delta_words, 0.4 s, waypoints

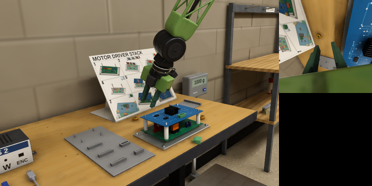R 18 270 844, -33 91 25, 72 41 -56, 35. Base. Camera 1157, -1 26 97, 100 5 0

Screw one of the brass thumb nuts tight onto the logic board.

R left 53 down 55 away 49 tipnear 13 ccw 8 tipright 20 close 1 B500500500
